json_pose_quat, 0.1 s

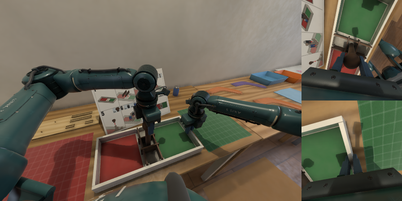R 476 -118 36, 0 0 -100, 50 -87 0, 10. L 363 77 164, 0 -1 -100, -81 -59 1, 42. Base. Camera 114 17 493, 78 16 -61, 20 -98 0
{"right": {"position": [0.476, -0.118, 0.036], "rotation": [0.000, 0.966, 0.259, 0.000], "gripper": 0.010}, "left": {"position": [0.363, 0.077, 0.164], "rotation": [0.004, 0.890, -0.455, 0.002], "gripper": 0.042}, "base": [0.000, 0.000, 0.000]}

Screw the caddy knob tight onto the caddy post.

{"right": {"rotation": [0.001, 0.966, 0.259, 0.000], "gripper": 0.000}, "left": {"position": [0.363, 0.078, 0.163], "rotation": [-0.002, 0.786, -0.618, 0.002], "gripper": 0.032}}
